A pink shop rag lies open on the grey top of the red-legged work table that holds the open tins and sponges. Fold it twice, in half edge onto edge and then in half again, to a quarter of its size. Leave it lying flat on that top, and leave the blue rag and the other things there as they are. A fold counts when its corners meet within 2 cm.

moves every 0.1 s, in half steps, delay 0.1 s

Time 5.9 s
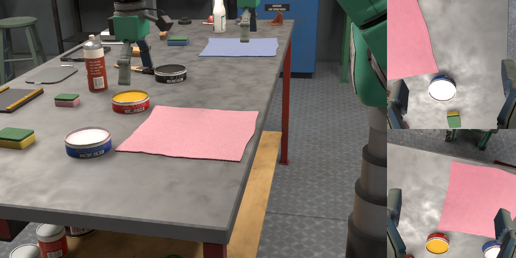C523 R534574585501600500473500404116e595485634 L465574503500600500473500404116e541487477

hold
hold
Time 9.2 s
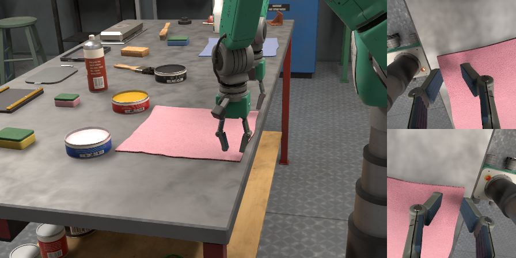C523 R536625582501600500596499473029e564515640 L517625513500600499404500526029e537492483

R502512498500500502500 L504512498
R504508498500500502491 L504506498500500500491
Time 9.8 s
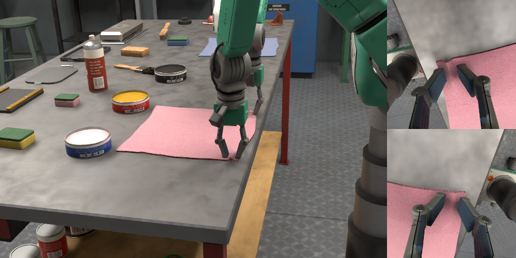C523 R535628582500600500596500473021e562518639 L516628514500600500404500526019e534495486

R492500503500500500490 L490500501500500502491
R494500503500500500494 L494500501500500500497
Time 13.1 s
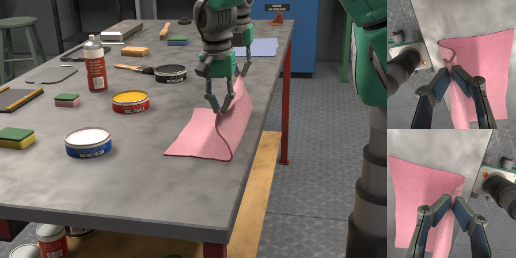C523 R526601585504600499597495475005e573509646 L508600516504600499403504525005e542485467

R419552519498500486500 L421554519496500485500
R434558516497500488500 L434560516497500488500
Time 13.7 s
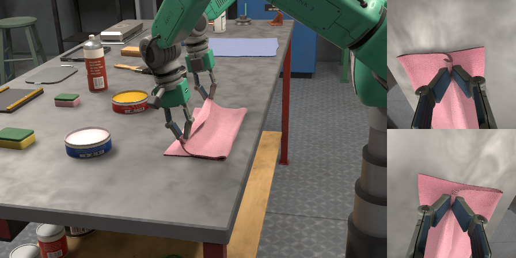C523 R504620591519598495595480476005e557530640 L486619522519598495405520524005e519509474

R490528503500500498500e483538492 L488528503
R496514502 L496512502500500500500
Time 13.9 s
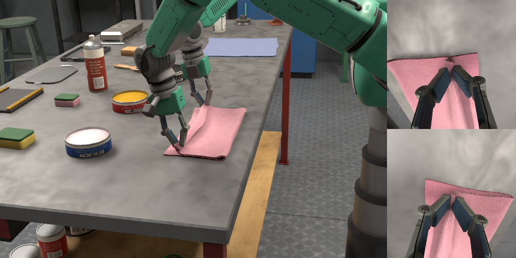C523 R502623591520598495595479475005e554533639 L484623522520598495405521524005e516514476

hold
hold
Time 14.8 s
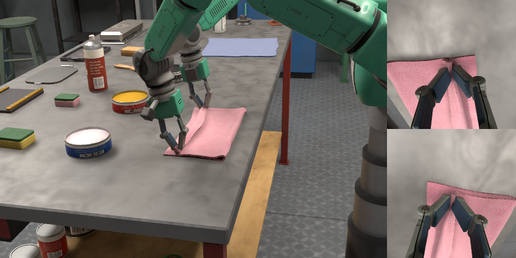C523 R501625591520598495595479476005e553536639 L483625523520598495405521524005e515516477

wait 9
R502496500500500500533 L502496500500500500533
hold
hold
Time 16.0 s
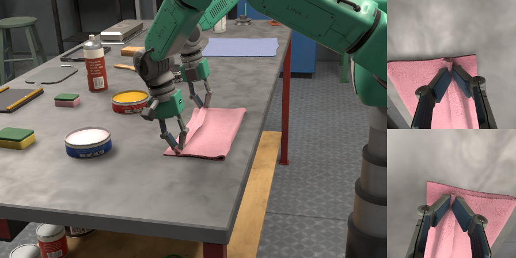C523 R501625591520598495595479476005e553536639 L483625523520598495405521524005e515516477

hold
L502498498
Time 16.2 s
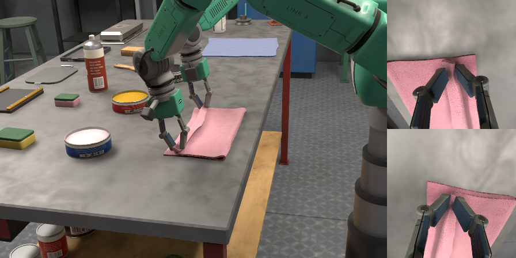C523 R501625591520598495595479476007e553536639 L483625523520598495405521524014e515516477

hold
hold
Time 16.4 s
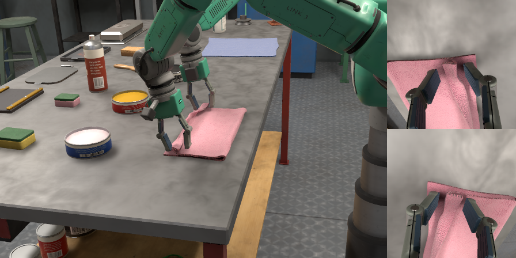C523 R501625591520598495595479476038e553536639 L483625523520598495405521524038e515516477

R496496500500500504500 L496496502502500504500
R490494503501500508500 L490492503503500508500
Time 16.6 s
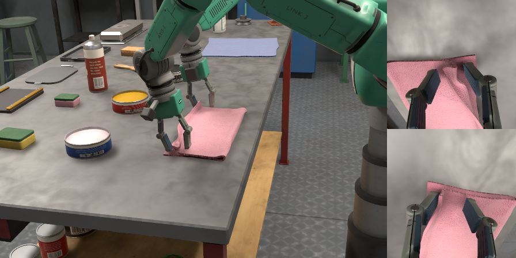C523 R501625591520598495595479476038e553536639 L483625523520598495405521524038e515516477

R481490506503500512500 L481488506503500512500
R475486507504500515500 L475486507504500515500
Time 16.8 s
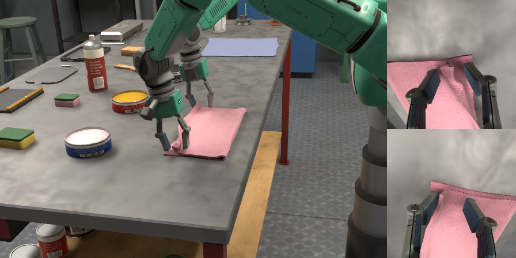C523 R500625592518598495595482476038e554535639 L482625523517598496405518525038e516515477

R477472505504500515500 L477474505504500515500
R483458504503502512500 L481460504503500510500
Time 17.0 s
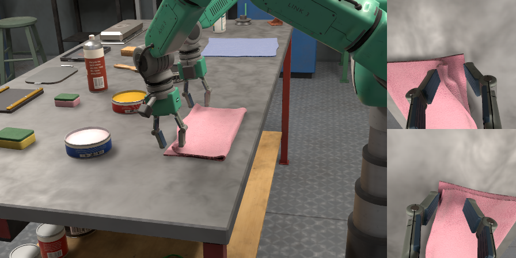C523 R497624592512599497596487475038e554534638 L479624524512599497404513525038e517514478

R500456500503516508500 L497456522501514506500
R517466494502536504497 L513464544502532502497
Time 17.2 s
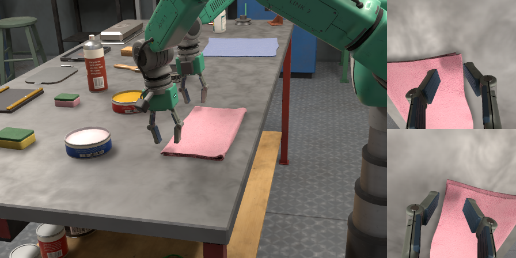C523 R495621593509600498596491475038e555531638 L477621524509600498404509525038e518511477

R533474490500552504500e517468506 L523474563504546500500
R542478487502562504500e521464507 L527480578504554500500
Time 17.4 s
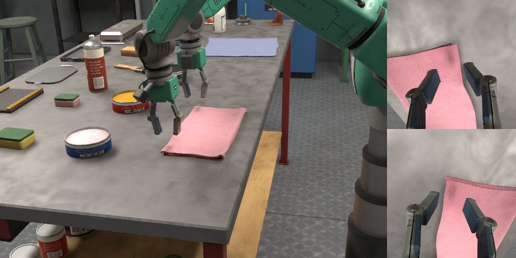C523 R496616592506600498593494463038e557527638 L478616529507600498407507536038e519510479

R548482485502568504495 L528484584504558500500
R550486484499570506500 L530486584504558500497
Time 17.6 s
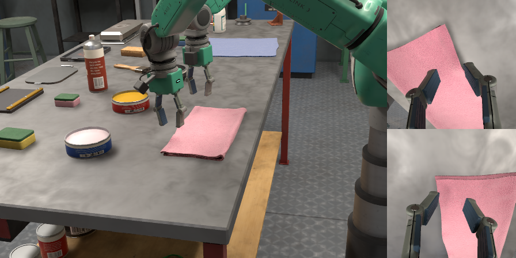C523 R500614591503600497581496442038e559522639 L480614537506600498416506554035e519511482

R552492484499568506500 L530492584504558498500
R552498484502568504500e516458480 L530496586504558498500
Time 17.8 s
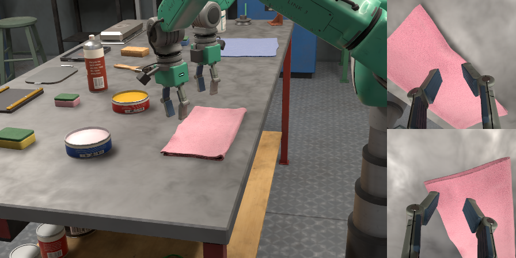C523 R506613589500600497563498423038e562516638 L483613547506600498430506571032e520513487

R550502484502568504496 L530500586504558500500
R548506484500568504500 L528502584504558500497
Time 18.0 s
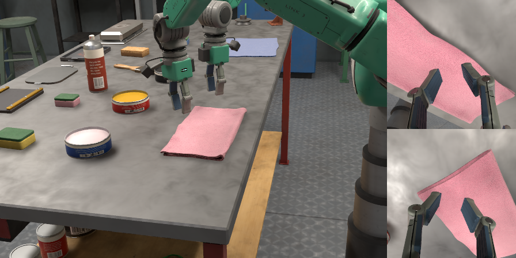C523 R511613588497600498542499409033e565510636 L487612556506600498448505585032e519517492

R550510484500570504500 L528504584504558500500
R548514484502568504500 L529506582506558501500
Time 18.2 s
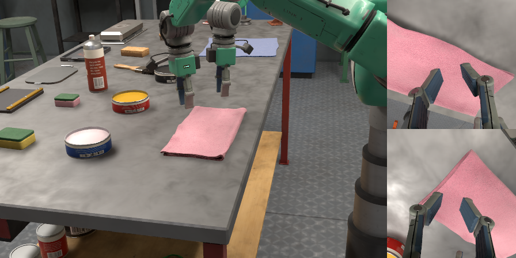C523 R515613586495600498524500403029e567505632 L489613564506600497463505593029e520521498

R540516485502558504500 L529510582506558499500
R530514487500546502500e499486454 L529514580504558498500
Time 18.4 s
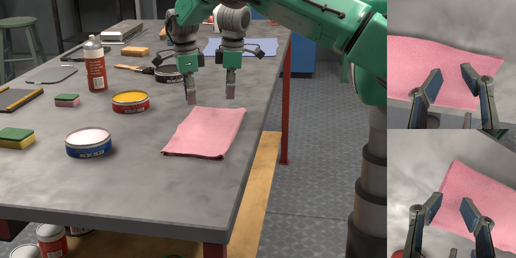C523 R520615585493600500497500400029e568500624 L492614573505600497484504599029e521525505

R517508494500530500500e497498477 L526516570504550500500
R506502499e496504496 L520516555504540500500
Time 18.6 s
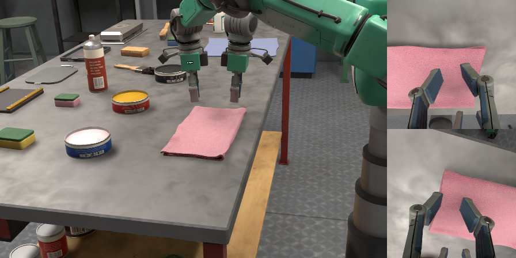C523 R525617583492600502473500404029e569497618 L496615584506600498512502599029e523532512

Re496506504 L513508530504524500500
L505502509
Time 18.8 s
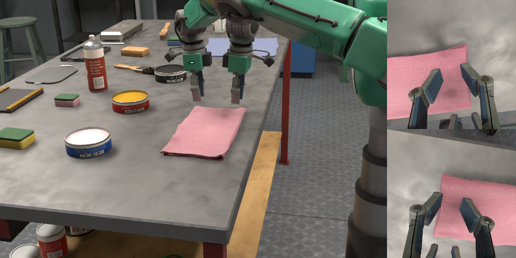C523 R526618583492600503468500405029e569497616 L498618591506600498528501596029e525537517

hold
hold
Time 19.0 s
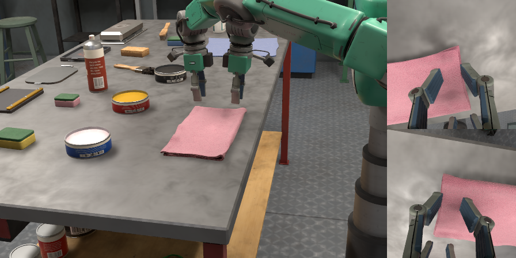C523 R526618583492600503468500405029e569497616 L498618593505600498531500595029e525538518

L502496496500500500500
hold
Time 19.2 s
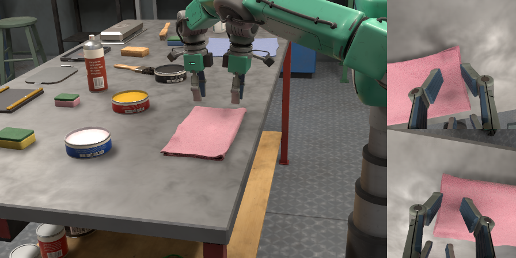C523 R526618583492600503468500405029e569497616 L498618593505600498531500595029e525538517

R502506496 L502506498
R504530496 L500530498
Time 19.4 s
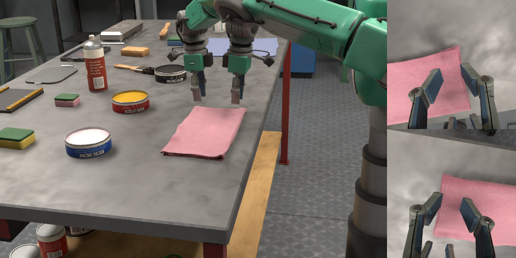C523 R526618583492600503469500405029e569497616 L498618593505600498531500595029e525538518

R504546496 L498546496
R502536496 L500538496
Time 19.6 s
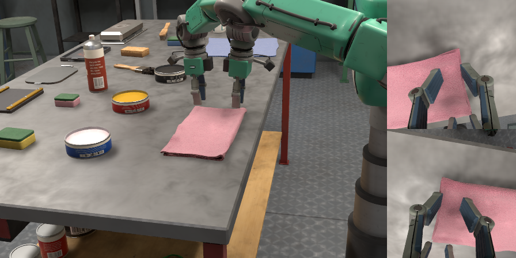C523 R526623583492600503469500405029e567498614 L498623593505600498531500595029e525540518

R502520498 L502520496
R502508498500500502500 L502508498
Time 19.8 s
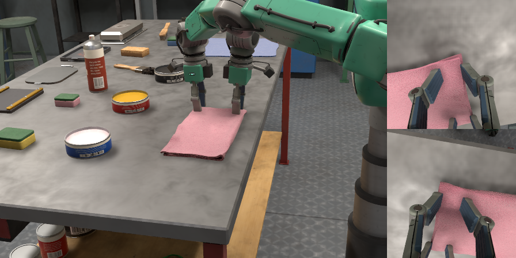C523 R526626583493600503469500405029e565500612 L498626593506600498531500595029e525543519

R502504496500500502490 L502504496500500502490
R501502494 L501502492
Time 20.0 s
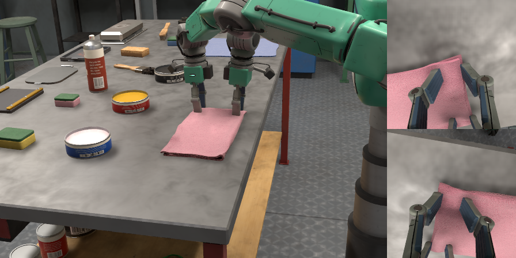C523 R526627583492600503469500405029e564501611 L498627593505600498531500595029e525543519

R499502490500500500490 L499502488500500500490
R499502488500500500490e489512505 L498502486
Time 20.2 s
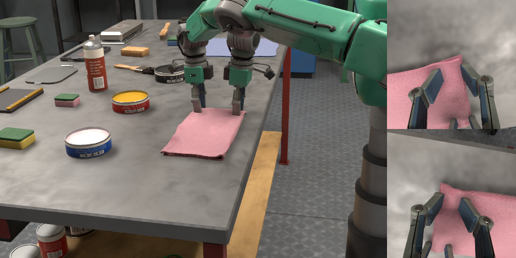C523 R526627582491600502469500405019e564501610 L498627592505600498531500595029e525543519

R499502488500500500491e489512505 L498500484
R497502488500500498491 L497500488500500500490
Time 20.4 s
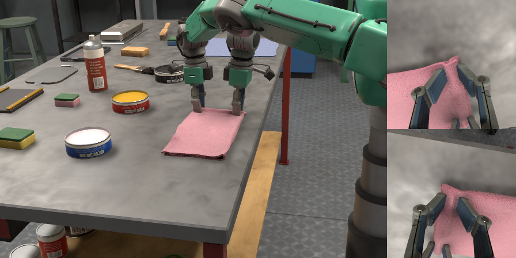C523 R526627581491600502469499405019e564501610 L498627591505600498531500595018e524542518

R499500488500500498491 L497500490500500500490
R501500494500500500495 L499500492500500500490
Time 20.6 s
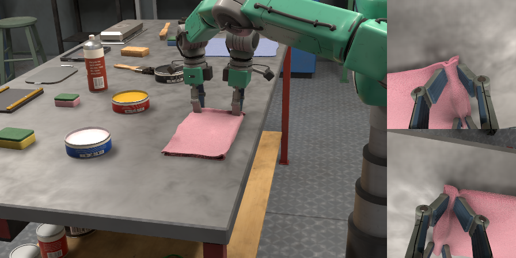C523 R525627580492600503469500405010e563502610 L497627590505600498531500595018e524542517

R502500496500500500495
R502500496500500500495 L500500496500500500494
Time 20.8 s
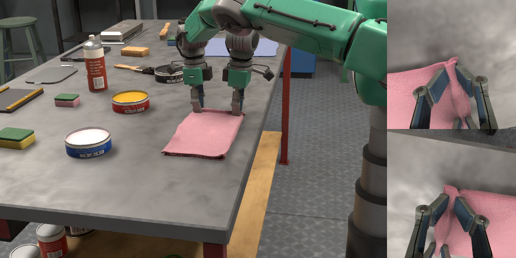C523 R525627580492600502469500405010e563502610 L497627590505600498531500595012e524542517

L500502496500500500494
L500500496500500500494
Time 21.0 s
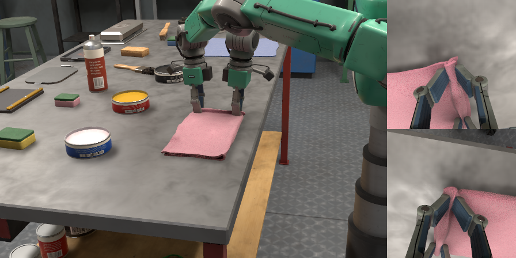C523 R525627580492600502469500405005e563502610 L497627590505600498531500595011e524542517

L500500496500500500494
R502500498500500500490
